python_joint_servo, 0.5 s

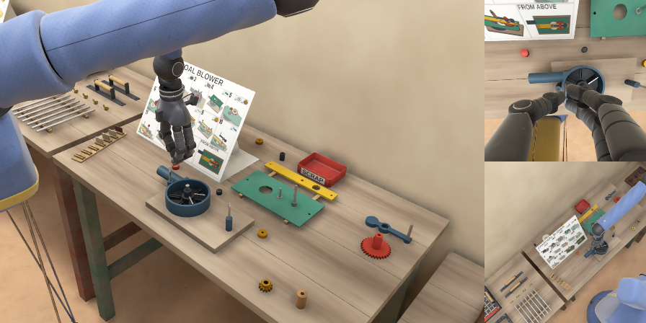R joints 111 32 -121 134 -65 -2 -85, 540 -138 156, 3 -2 -100, 3 -100 2, 0, tips 0 -10 177, 15 11 178, -15 10 178. Torso joints 759. Base. Camera -59 -1086 889, 55 62 -56, 76 -65 4
arm.servo_j([1.943, 0.565, -2.118, 2.341, -1.143, -0.029, -1.483])
arm.gripper.move(0.000)
arm.move_thumb(0.000, -0.010, 0.177)
arm.move_index(0.015, 0.011, 0.178)
arm.move_middle(-0.015, 0.010, 0.178)
torso.move(0.759)
base.move(0.000, 0.000, 0.000)

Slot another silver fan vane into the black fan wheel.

arm.servo_j([1.888, 0.632, -2.196, 2.280, -1.118, -0.131, -1.783])
arm.move_thumb(0.000, -0.003, 0.173)
arm.move_index(0.015, 0.005, 0.175)
arm.move_middle(-0.015, 0.004, 0.176)
torso.move(0.762)
